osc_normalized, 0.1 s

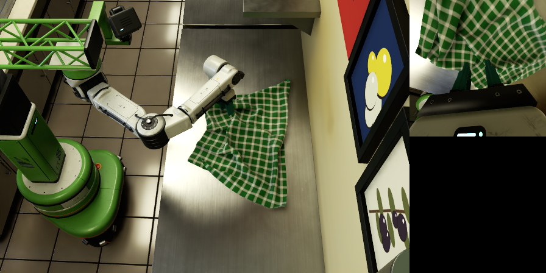R 845 6 1031, 17 -8 -98, 69 -71 18, 34. Camera 871 -966 2339, -7 54 -84, 100 6 -5

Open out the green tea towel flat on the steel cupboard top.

[-0.068, 0.131, -0.013, 0.031, 0.047, 0.000, 0.28]
